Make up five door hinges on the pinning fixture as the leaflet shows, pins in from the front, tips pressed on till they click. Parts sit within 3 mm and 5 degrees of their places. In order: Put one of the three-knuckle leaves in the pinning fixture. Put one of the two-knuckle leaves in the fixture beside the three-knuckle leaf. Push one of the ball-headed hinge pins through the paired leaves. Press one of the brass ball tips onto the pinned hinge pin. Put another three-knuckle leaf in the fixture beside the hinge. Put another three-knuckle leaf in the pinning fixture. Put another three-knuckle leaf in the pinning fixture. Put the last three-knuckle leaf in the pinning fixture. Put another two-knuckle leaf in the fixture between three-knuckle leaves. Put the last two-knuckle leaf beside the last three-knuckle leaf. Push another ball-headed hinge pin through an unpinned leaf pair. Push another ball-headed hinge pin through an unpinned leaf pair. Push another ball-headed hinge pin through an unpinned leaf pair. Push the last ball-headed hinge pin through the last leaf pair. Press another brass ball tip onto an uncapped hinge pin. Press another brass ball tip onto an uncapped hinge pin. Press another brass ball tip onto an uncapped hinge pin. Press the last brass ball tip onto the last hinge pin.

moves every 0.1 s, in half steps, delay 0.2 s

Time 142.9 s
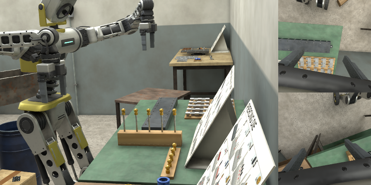C513 R420577584500600500536500593110e349524595 L510553737500600500536500593110e486526799

hold
B504500500
B514500500
B528500500
B542500500
B552500500
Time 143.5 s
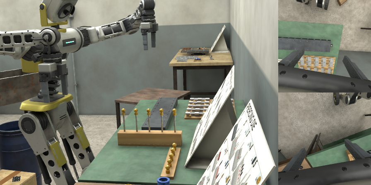C513 R428576581500600500536500593110e355524593 L517553734500600500536500593110e491526797

B557500500
B559500500
B557500499
B552500499
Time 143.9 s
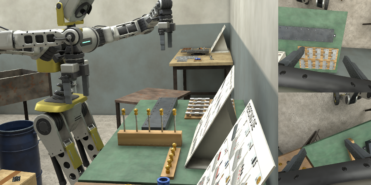C513 R449577573500600500536500593110e378524584 L538553726500600500536500593110e514526788

B544500500
B533500500
B520500500
hold
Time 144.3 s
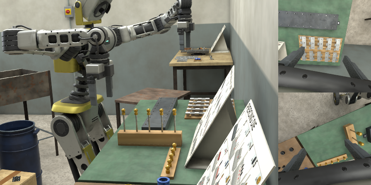C513 R468577566500600500536500593110e396524577 L558553719500600500536500593110e533526781

hold
L500508506500492500500 B500500500
L507518510500484500500e493498513
L511528514500478500500e489494520
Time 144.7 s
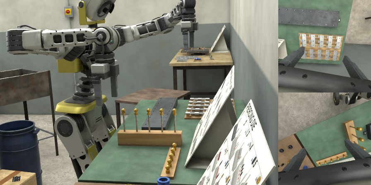C513 R469576566500600500536500593110e398524577 L559553718500600500534500594110e535526780

L507530516500472500500e487494521
L509534517500468500500e486496520
L511538517500468500500e489504520
L511536517500468500500
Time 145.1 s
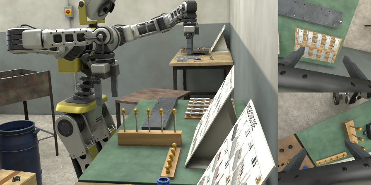C513 R469577566500600500536500593110e398524577 L561560722500600500514500599110e532525785

L509536517500468500500
L509538517500466500500
L509538514500466500500
L510538515500468500500
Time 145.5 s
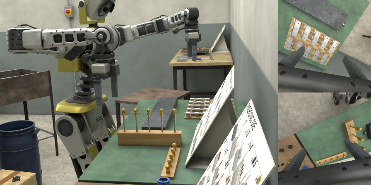C513 R469577565500600500536500593110e398523576 L564569725500600500488500599110e531528788

L511536517499468499500
L510536518500468500500
L510536518500468500500
L509538517500466500500
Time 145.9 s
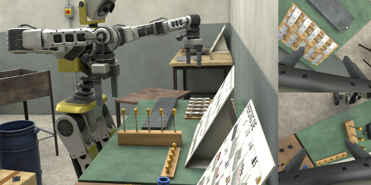C513 R469577565500600500536500593110e398523576 L566577729500600500464500593110e529531791

L510538515501466499500
L510538518500468500500
L510536518500468500500
L510536515500468500500
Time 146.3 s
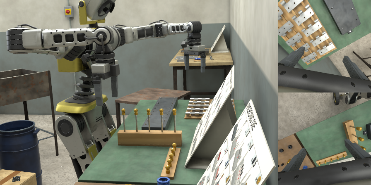C513 R469577565500600500536500593110e398523576 L568585733500600500442500581110e528534793

L510534515500468500500
L511536517500466500500
L510536518500466500500
L510536518499468499500
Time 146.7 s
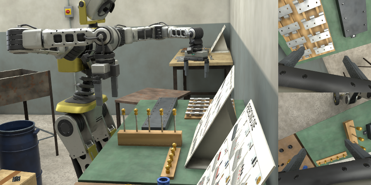C513 R469577565500600500536500593110e398523576 L571594737499600500421499561110e527537794

L510536518500468497500
L510536518501468499500
L511536517500468500500
L510532515500470500500
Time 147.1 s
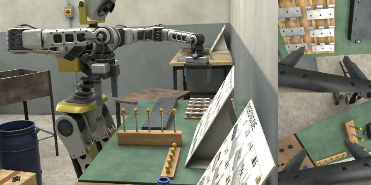C513 R469577565500600500536500593110e398523576 L573601740500600500409500542110e526539795

L507528513500474500500
L506520508500482500500
L504514504500486500500
L503508503
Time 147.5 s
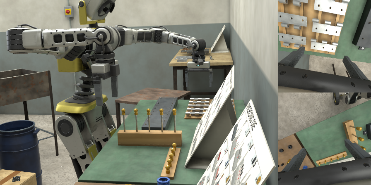C513 R469577565500600500536500593110e398523576 L575608743500600500403500523110e526541795

hold
L500500500
hold
L500502500
L500510500
L500522500
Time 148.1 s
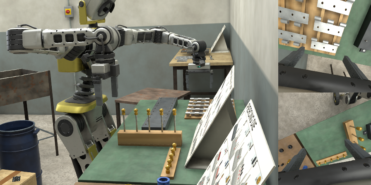C513 R469577565500600500536500593110e398523576 L575609744500600500402500521110e526541795

L500536500
L501548501
L499550501
L496546501
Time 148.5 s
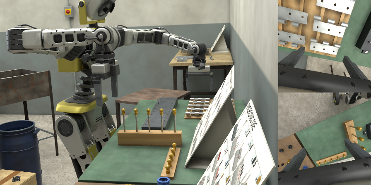C513 R469577565500600500536500593110e398523576 L575616744500600500402500521110e526544794

L499534501
L501522499
L501512499
hold
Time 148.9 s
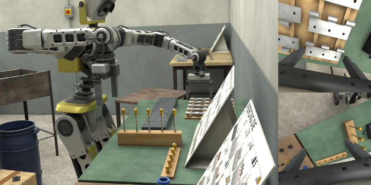C513 R469577565500600500536500593110e398523576 L575624744500600500402500521110e527546793

hold
hold
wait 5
L500500500499500499481
L501500499
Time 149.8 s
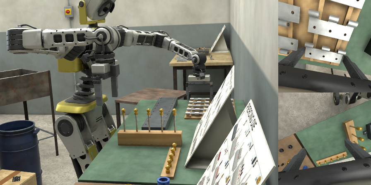C513 R469577565500600500536500593110e398523576 L575625744500600500402500521110e527547793

L501502499500500500500
L501502499
hold
hold
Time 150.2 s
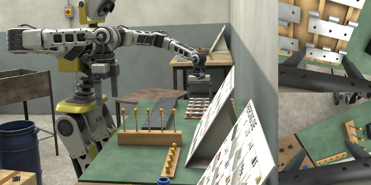C513 R469577565500600500536500593110e398523576 L575625744500600500402500521100e527547793

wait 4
L501484499
L500464500
L494446500
L482440499
L458458492
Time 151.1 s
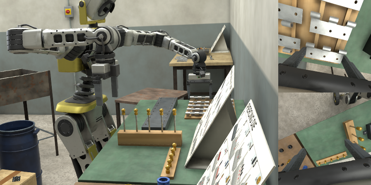C513 R469577565500600500536500593110e398523576 L575620744500600500402500521100e526544794

L435482486
L425492488
L424494486
L425496485501498501500
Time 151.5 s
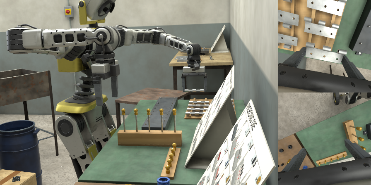C513 R469577565500600500536500593110e398523576 L564612742501600500402501521100e521542800

L426496484
L428498485
L428500488e489494511
L435508489499500501500e490496510
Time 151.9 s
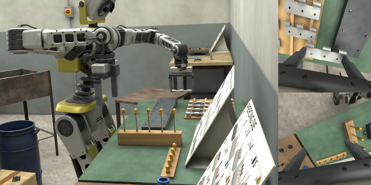C513 R469577565500600500536500593110e398523576 L545611738501600501402501520100e518542803

L446514492e493502504
L462522496
L477526500
L490516501
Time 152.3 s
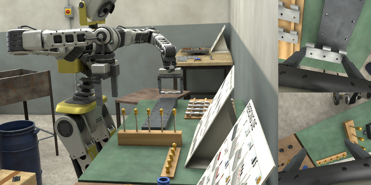C513 R469576565500600500536500593110e398524576 L534613737500600500402500520100e516542805

hold
hold
L500502500
L500506500
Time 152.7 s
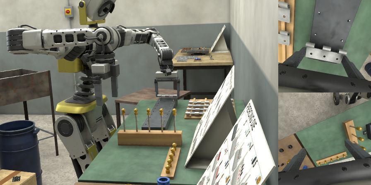C513 R469577565500600500536500593110e398524576 L532616737500600500402500520100e516543805

L499508501
L499508501
L500508500
L500510500
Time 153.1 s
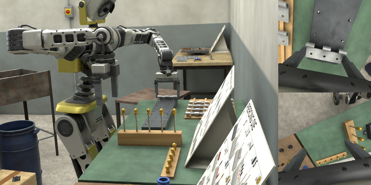C513 R469577565500600500536500593110e398524576 L532618737500600500402500520100e516543805

L500510500
L500508500
L500506500
L500506500
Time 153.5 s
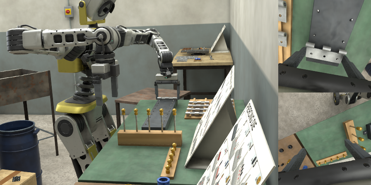C513 R469577565500600500536500593110e398524576 L532620737500600500402500520100e516544804

hold
L500500500
hold
hold
hold
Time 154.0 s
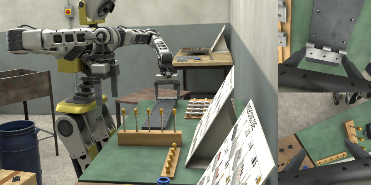C513 R469577565500600500536500593110e398524576 L532620737500600500402500520100e516544804

hold
hold
L500500500500500500514
hold
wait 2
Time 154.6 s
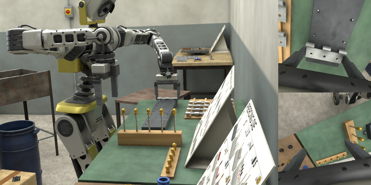C513 R469577565500600500536500593110e398524576 L532620737500600500402500520110e516544804

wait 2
L501478501
L506456500
L525452500
L548462500
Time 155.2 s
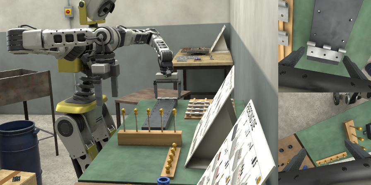C513 R469577565500600500536500593110e398524576 L533614737500600500402500520110e515542805

L571480500
L586494498
L593500499
L595502498
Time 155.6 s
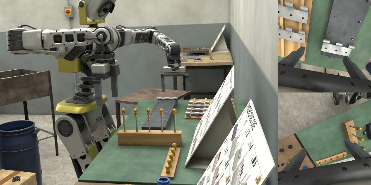C513 R469577565500600500536500593110e398524576 L547610737500600500402500520110e519542802

L595502498
L596502497e537498460
L595500495
L593498494
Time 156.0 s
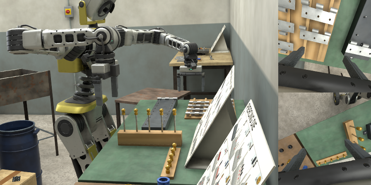C513 R469577565500600500536500593110e398524576 L568611736500600500402500520110e527542794

L592498495
L593500497
L592502498
L586508498
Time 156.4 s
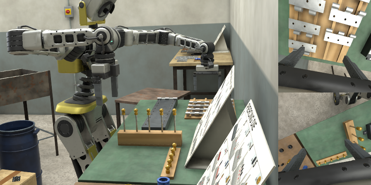C513 R469577565500600500536500593110e398524576 L592610735500600500402500520110e535543781

L562528500
L535546501
L516548501
L504542499
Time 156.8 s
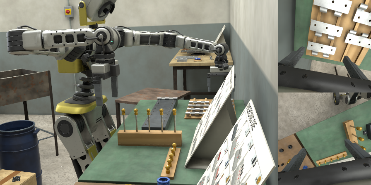C513 R469577565500600500536500593110e398524576 L603615735500600500402500520110e540547768

L500532500
L500522500
L501518501
L500518500
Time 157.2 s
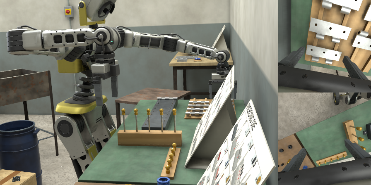C513 R469577565500600500536500593110e398524576 L604623735500600500402500520110e540550765

L500510500
hold
hold
L503498500500502500500
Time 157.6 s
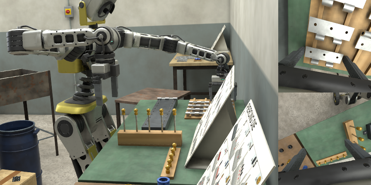C513 R469577565500600500536500593110e398524576 L604625735500600500402500520110e540552765

L503498500500502500481
L501498499500502500500
hold
hold
hold
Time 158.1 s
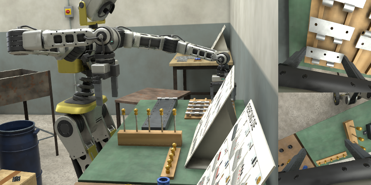C513 R469577565500600500536500593110e398524576 L604625735500600500402500521100e540552764

hold
L500476500
L497454500
L487440499
L472438497
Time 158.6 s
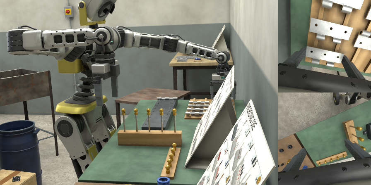C513 R469577565500600500536500593110e398524576 L604620735500600500402500521100e540549766

L445460496
L419486493
L408498491500498503500
L408500488
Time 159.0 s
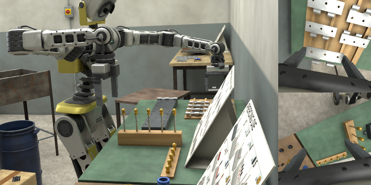C513 R469577565500600500536500593110e398524576 L592611734501600500402501521100e536544778

L408502488e475490543
L407502489
L405502488
L404504486
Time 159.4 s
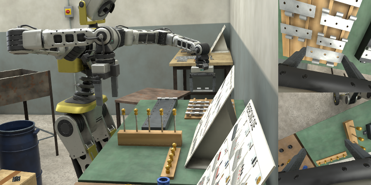C513 R469576565500600500536500593110e398523576 L572611731500600500402500521100e531542789

L405500488
L407500489
L405500488
L408500488
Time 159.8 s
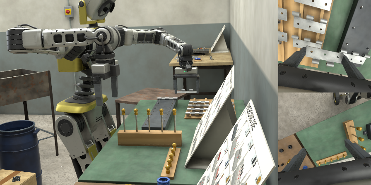C513 R469577565500600500536500593110e398523576 L551611729500600500402500520100e526543795

L418506489
L433514493500498500500
L456522496
L476526496
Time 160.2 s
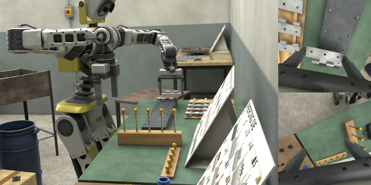C513 R469577565500600500536500593110e398523576 L533613727500600500402500520100e524544797

L490518496e506500494
L499506499
hold
hold
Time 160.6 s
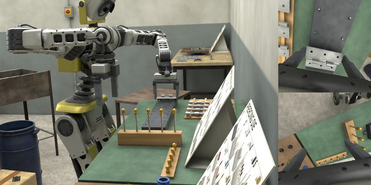C513 R469577565500600500536500593110e398523576 L530616726500600500402500520100e525545796

hold
L500502503
L500504503
L499506501
L499506499
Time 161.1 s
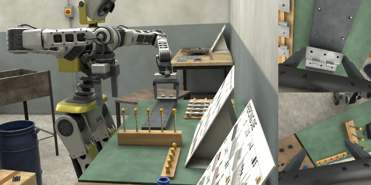C513 R469577565500600500536500593110e398523576 L530617726500600500402500520100e524545796

L499508499
L499508501
L500506500
L500506500
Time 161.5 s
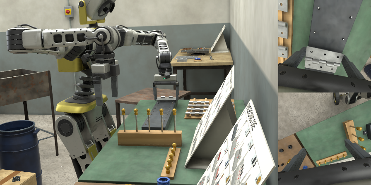C513 R469577565500600500536500593110e398523576 L530619726500600500402500520100e524546796

L500506500
L499504501
hold
L500500500501500501500
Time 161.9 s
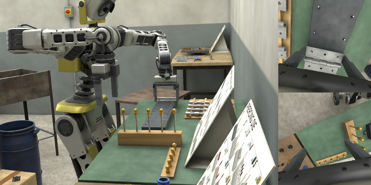C513 R469577565500600500536500593110e398523576 L530620726500600500402500520100e524546796

hold
hold
L500500500500500500514
hold
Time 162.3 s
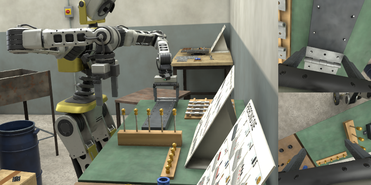C513 R469577565500600500536500593110e398523576 L530620726500600500402500520100e525546796

hold
L500500500
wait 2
R509500503501492499497 L500496500
R518502504503486494490 L500492500
